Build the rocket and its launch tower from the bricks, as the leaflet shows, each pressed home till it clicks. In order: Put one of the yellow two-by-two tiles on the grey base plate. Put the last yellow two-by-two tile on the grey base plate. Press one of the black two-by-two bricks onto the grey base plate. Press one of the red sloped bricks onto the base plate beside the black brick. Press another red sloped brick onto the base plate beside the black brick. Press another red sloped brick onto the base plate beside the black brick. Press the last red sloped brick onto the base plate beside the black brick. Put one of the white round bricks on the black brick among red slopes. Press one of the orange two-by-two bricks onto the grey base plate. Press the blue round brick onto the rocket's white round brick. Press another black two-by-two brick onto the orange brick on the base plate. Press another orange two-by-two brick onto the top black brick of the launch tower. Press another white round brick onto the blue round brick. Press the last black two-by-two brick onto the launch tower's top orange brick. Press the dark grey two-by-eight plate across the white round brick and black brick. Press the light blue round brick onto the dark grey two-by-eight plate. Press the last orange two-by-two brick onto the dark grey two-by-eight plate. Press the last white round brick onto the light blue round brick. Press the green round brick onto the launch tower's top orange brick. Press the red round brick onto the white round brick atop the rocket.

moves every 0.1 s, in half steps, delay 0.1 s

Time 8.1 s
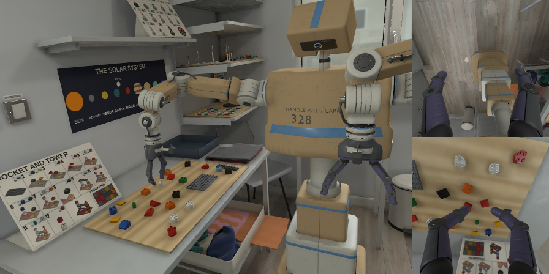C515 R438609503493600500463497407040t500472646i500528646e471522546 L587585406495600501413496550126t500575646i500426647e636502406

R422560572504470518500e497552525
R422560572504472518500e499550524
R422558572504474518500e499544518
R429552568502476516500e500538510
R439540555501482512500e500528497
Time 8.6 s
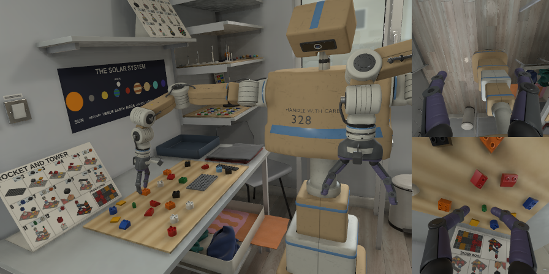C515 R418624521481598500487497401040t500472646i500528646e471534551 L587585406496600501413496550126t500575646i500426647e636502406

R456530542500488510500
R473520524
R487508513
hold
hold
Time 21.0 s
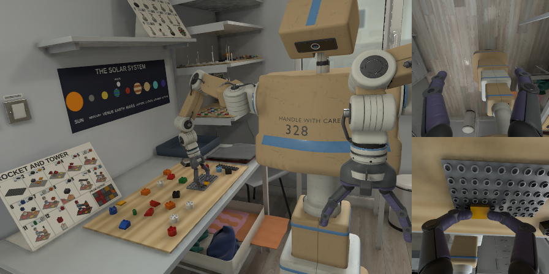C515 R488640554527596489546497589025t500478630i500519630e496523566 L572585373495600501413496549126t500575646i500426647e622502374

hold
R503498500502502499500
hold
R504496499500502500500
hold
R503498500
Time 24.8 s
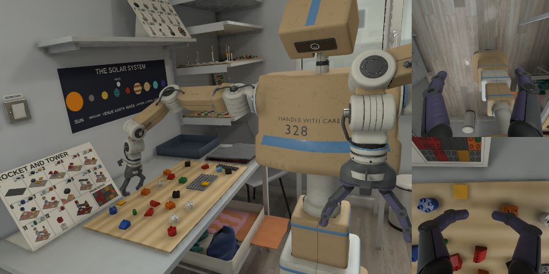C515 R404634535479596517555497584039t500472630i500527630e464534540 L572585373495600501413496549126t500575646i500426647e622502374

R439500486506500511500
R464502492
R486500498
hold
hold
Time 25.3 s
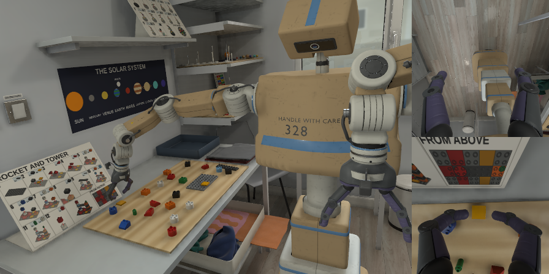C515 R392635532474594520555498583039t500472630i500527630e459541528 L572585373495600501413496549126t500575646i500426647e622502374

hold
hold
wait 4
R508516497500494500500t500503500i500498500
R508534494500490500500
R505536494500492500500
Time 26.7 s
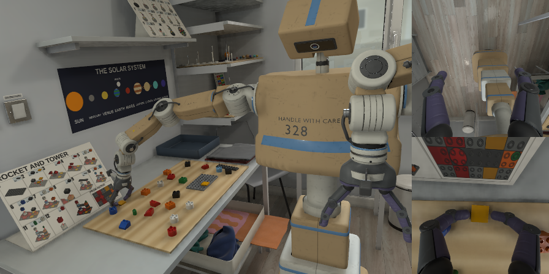C515 R392643532473594519551497586035t500474630i500525630e458545526 L572585373495600501413496549126t500575646i500426647e622502374

hold
Rt500505500i500495500
hold
hold
Rt500503500i500497500
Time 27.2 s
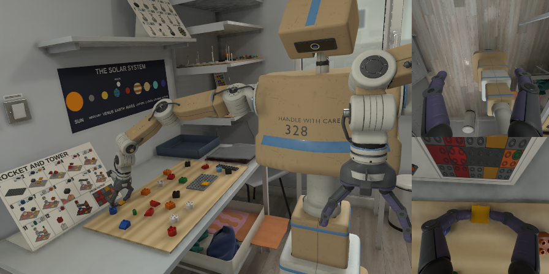C515 R392643531472594519551497586028t500477630i500522630e458545525 L572585373495600501413496549126t500575646i500426647e622502374

hold
Rt500499500
Rt500499499i500497499
hold
hold
R508482501t500501500i500498500
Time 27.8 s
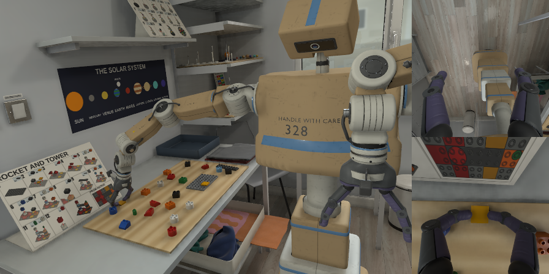C515 R392643532472594519551497586026t500477630i500520630e458545525 L572585373496600501413496549126t500575646i500426647e622502374

R516468505500502500500
R535460513500516500500
R555464518499534498500
R565472523498552497500i500498499
R567482524495564496500
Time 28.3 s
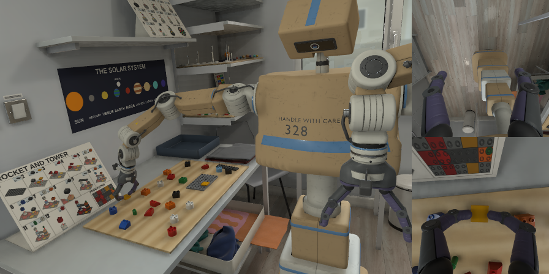C515 R402636535478594524568498573025t500477630i500519631e461538534 L572585373496600501413496549126t500575646i500426647e622502374

R564488524495570496500
R564488524495572496500
R560488522495570496500
R557488522495570496500
R556488520495568496500
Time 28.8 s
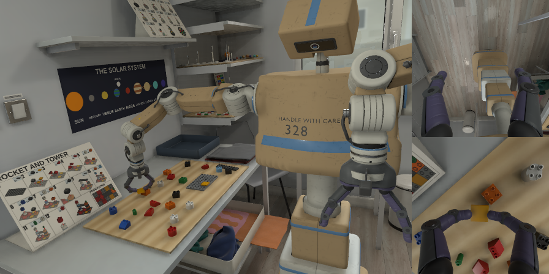C515 R416634539494596527596499526025t500477630i500519630e462535537 L572585373496600501413496549126t500575646i500426647e622502374

R554488521495568496500e508500514 Le496502501
R554490521494568499500
R551490521494568499500
R553490523496568501500
R551490521494568502500
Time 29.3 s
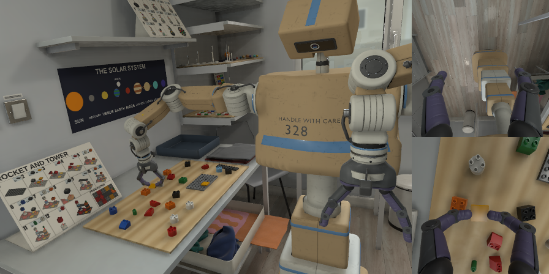C515 R430632544510597521594498466025t500477630i500519630e465533542 L572585373496600501413496549126t500575646i500426647e622502374

R554490521494570502500
R553492523494568502500
R553496523495568504500e534494537
R554498521495568504500e540498542
R557500522497570502500e544504544
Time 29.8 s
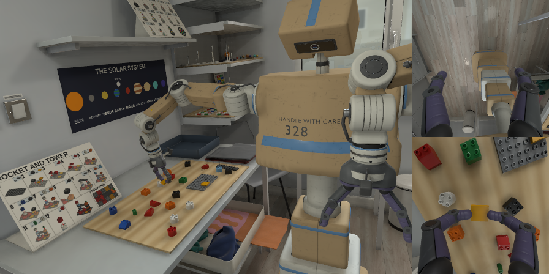C515 R443631548516598509558498418025t500477630i500519630e473530551 L572585373496600501413496549126t500575646i500426647e622502374

R557502522498568504500
R558506523498568504500
R560506525496568505500
R561506524498568507500
R567506524499568506500
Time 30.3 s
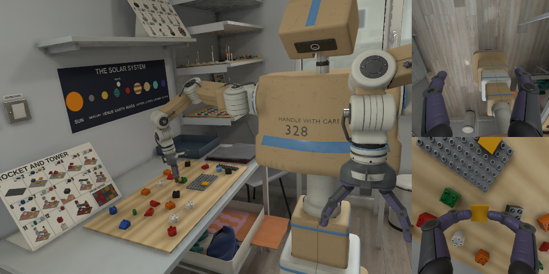C515 R456633553514599498500498400025t500477630i500519630e487530563 L572585373496600501413496549126t500575646i500426647e622502374

R571508526501566504500e581514539
R568510526500560503500e577518531
R554512521500540503500e556504520
R537512515498520501500e526494508
R519506505500506500500e507490502
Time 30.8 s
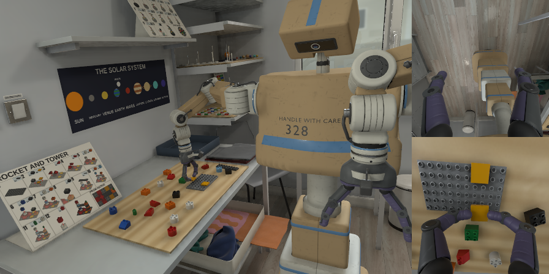C515 R471636559507599493454497411025t500477630i500519630e506533571 L573585373495600501413496549126t500575646i500426647e622502374

hold
R503498500
hold
R501498502501500502500
R500502500506500511500e512494503
R499506498509500518500e518488504
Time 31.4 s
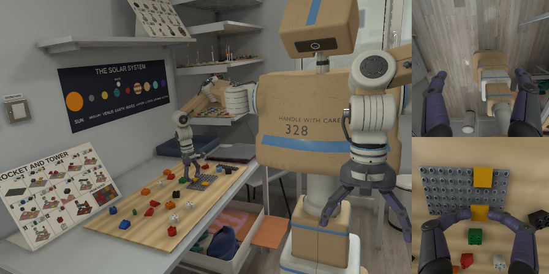C515 R472637559507600494452497412025t500477630i500519630e508531572 L572585373496600501413496549126t500575646i500426647e622502374

R502504499507500515500e508486501
R500502500
hold
hold
hold
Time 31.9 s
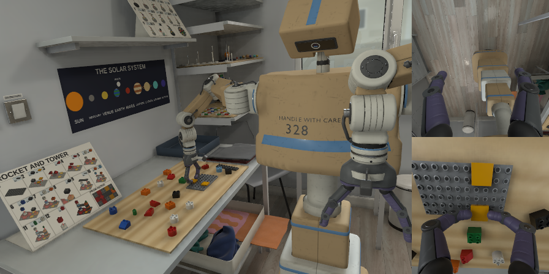C515 R471639559499600497453497412025t500477630i500519630e509530572 L572585373495600501413496549126t500575646i500426647e622502374

hold
R504496499501498504500e499490498
R506498498502498506500e502486499
R506498498502500506500
hold
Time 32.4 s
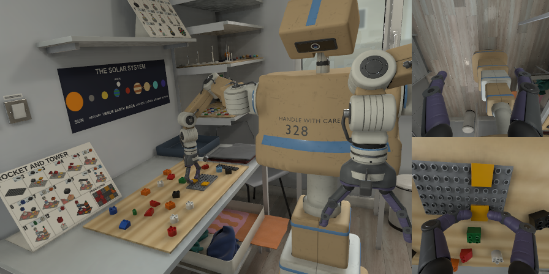C515 R472639559496600499453497412025t500477630i500519630e510528572 L572585373496600501413496549126t500575646i500426647e622502374

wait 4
R500498500
hold
hold
hold
R503500500
R503502500e484494495
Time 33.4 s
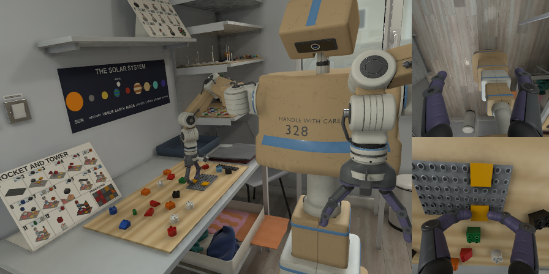C515 R471639559495600499453496412025t500477630i500519630e510528572 L572585373496600501413496549126t500575646i500426647e622502374

R503504500499500498500e477490493
Re480492493
R503502500
Rt500502500
hold
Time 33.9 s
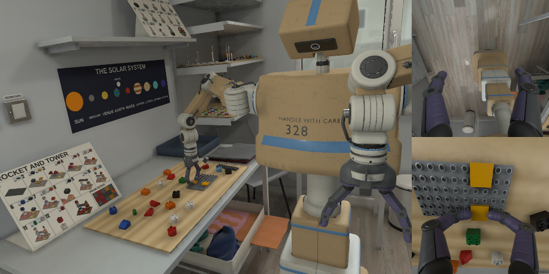C515 R472640559496600498453497412025t500477630i500519630e507526571 L572585373496600501413496549126t500575646i500426647e622502374

hold
Rt500501499i500499500
Rt500498499i500503500
Rt500495500i500507501
Rt500495500i500508500
hold
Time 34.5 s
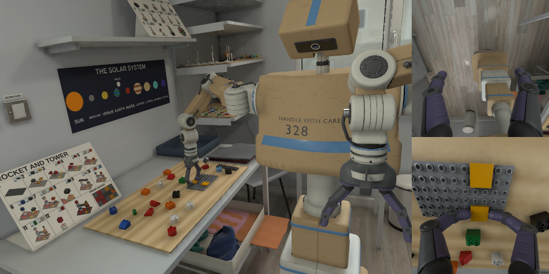C515 R472641558496600498453496412032t500475630i500523631e507527571 L572585373496600501413496549126t500575646i500426647e622502374

hold
Ri500501500
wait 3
R496482488500498500500
R485468471500496500500
R465466441502490499500
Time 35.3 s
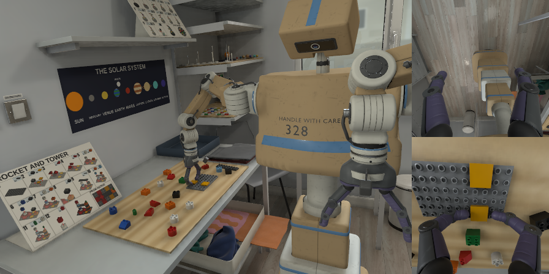C515 R471639558496600498454496412038t500472630i500527630e507526571 L572585373496600501413496549126t500575646i500426647e622502374

R447474412500484500500
R437480395500478500500
R435482389500474500500e410518456
R436484390500472497500e409524447
R434484392499472498500e414526440
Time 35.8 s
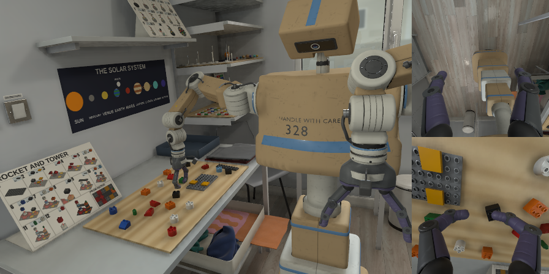C515 R456633533497600498470497405038t500472630i500527630e485526561 L572585373496600501413496549126t500575646i500426647e622502374

R434486392499472498500e414528428
R437488392500474500500e420528423
R442486398500478500500e430532422
R450486412500482500500
R464488437500488500500
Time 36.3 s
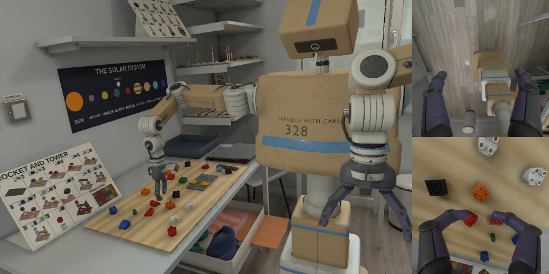C515 R440630506500600497492497400038t500472630i500527630e466533543 L572585373495600501413496549126t500575646i500426647e622502374

R477490457
R490494480
hold
hold
hold
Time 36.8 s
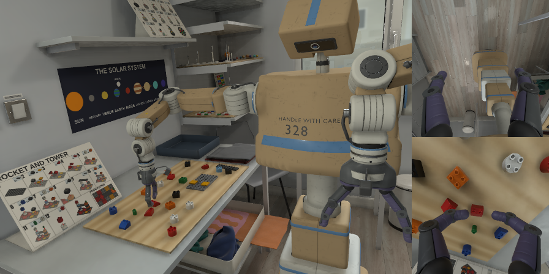C515 R435629498500600497496497400038t500472630i500527630e463535538 L572585373495600501413496549126t500575646i500426647e622502374

B497500500
B485500500
B470499500
B455499499
B445499499
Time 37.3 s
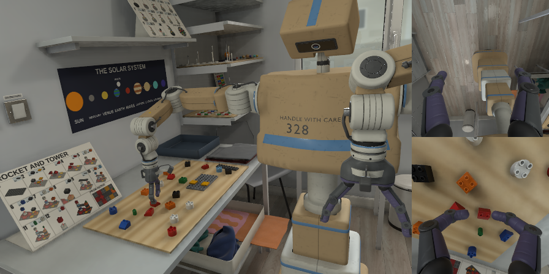C515 R440629507500600498496498400038t500472630i500527630e469535548 L577585383496600501413496549126t500575646i500426647e627502383

B441499499
B443499499
R499498493 B449499499
B462499499
B478499500
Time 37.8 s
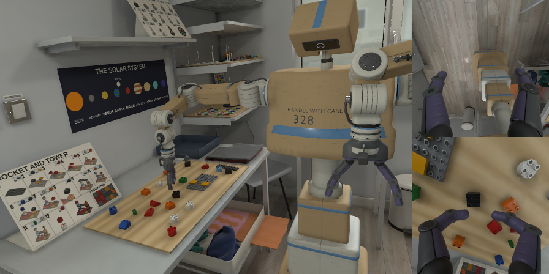C515 R452629530499600497495497400038t500472630i500527630e479535568 L589585405495600501413496549126t500575646i500426647e637502403

hold
hold
hold
hold
hold
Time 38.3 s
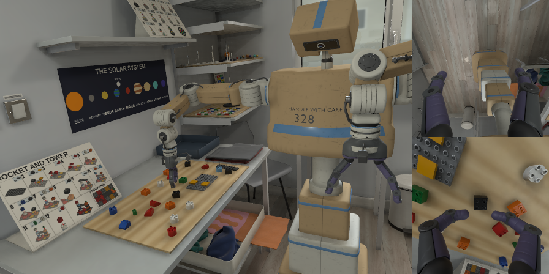C515 R453629533500600498496498400038t500472630i500527630e482535573 L590585408496600501413496549126t500575646i500426647e640502408

hold
hold
hold
Rt500498502i500502502
Rt500489511i500512511
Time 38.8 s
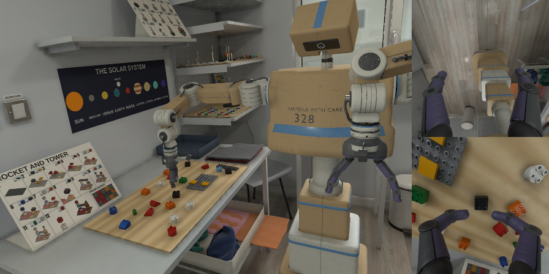C515 R453629533500600498495497400038t500472630i500527630e482535573 L590585408496600501413496549126t500575646i500426647e640502408

Rt500472517i500528517
Rt500463513i500535513
Rt500470505i500529506
Rt500481499i500520500
hold
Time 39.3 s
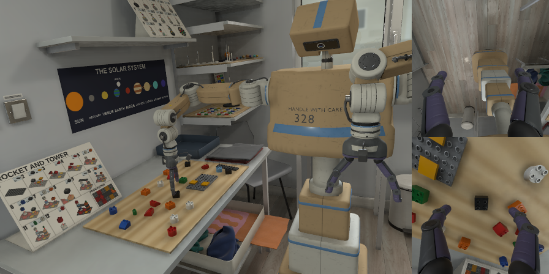C515 R453629533500600497495497400119t500432647i500567648e482535573 L590585408496600501413496549126t500575646i500426647e640502408

Rt500496499
hold
Rt500512501i500488500
R503498500t500513500
R502500499t500511499i500490499
R502502499t500507499i500490499
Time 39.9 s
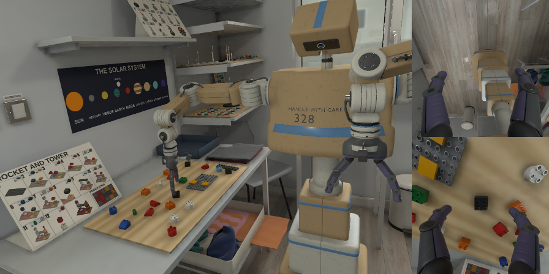C515 R453629533500600497495497400109t500438647i500563647e482535573 L590585408496600501413496549126t500575646i500426647e640502408

R502502499t500505500i500489500
R503502500t500505500i500488500
R503508500t500505500i500488500
R503516500t500507500i500488500
R503522500t500508500i500488500
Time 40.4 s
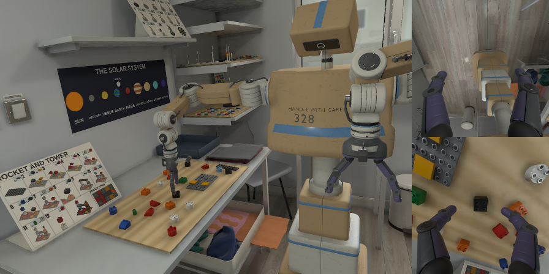C515 R453632533500600498495497400083t500446646i500546647e481535572 L590585408495600501413496549126t500575646i500426647e640502408

R503524500t500508500i500488500
R503520500t500508500i500488500
R503512500t500508500i500495500
R503504500t500508500i500495500
Rt500512500i500496500
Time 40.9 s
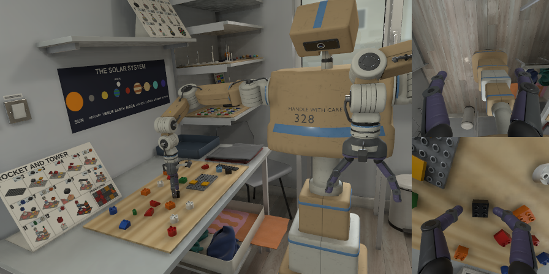C515 R453637533500600498495498400056t500459646i500532647e480537570 L590585408496600501413496549126t500575646i500426647e640502408

Rt500504500i500498500
Rt500503499i500492498
Rt500505500i500495500
Rt500512500i500488500
Rt500511501i500489501
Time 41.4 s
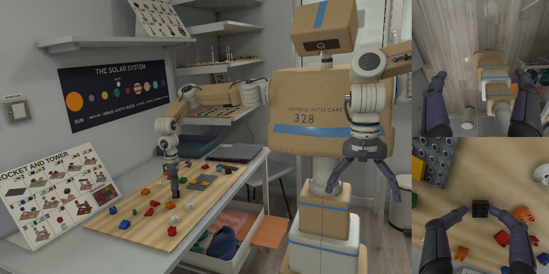C515 R453637533500600498495497400035t500472646i500523646e480537570 L590585408496600501413496549126t500575646i500426647e640502408

Rt500512500i500489500
Rt500511500i500494500
Rt500502499i500498499
Rt500507497i500489496
Rt500511496i500481494
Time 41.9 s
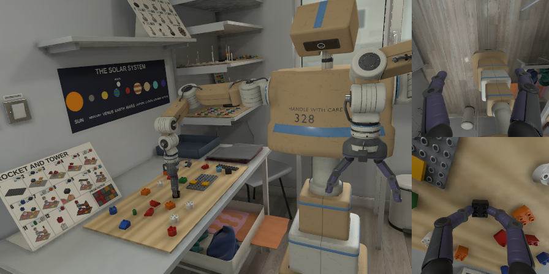C515 R453637533500600497495497400022t500479647i500518647e480537570 L590585408496600501413496549126t500575646i500426647e640502408

Rt500514495i500479492
hold
R504496502
R506482505
R513468513498502501500
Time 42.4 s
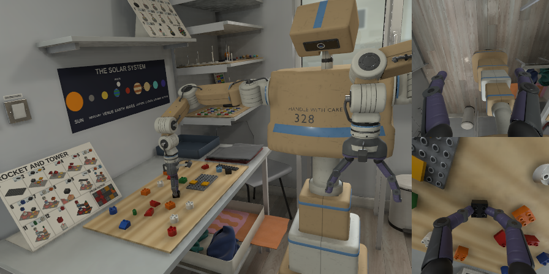C515 R454636533500600497496497400020t500480646i500516647e481536571 L590585408496600501413496549126t500575646i500426647e640502408

R529462538498514501500
R548466562500528500500
R560476577500544500500
R564484582500552500500e557478564
R557488577500548500500e558482559
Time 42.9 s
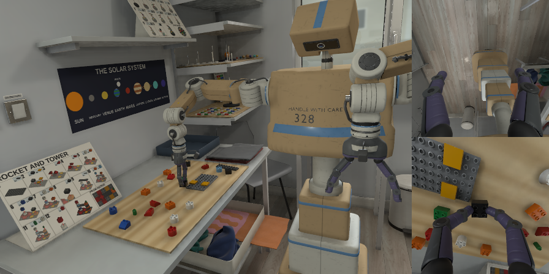C515 R465630548497600498468497405023t500479647i500518648e492529586 L590585408496600501413496549126t500575646i500426647e640502408

R547492560500534500500e549486543
R532500541500518500500
R521504527
R510502513499502498500
hold
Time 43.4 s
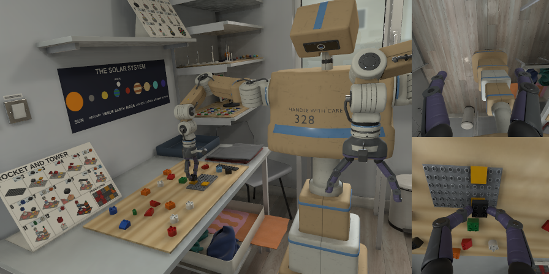C515 R472630558497600498453497412025t500478647i500520648e500527593 L590585408496600501413496549126t500575646i500426647e640503408

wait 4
R502498503
hold
hold
R503496500
hold
hold
R502502503
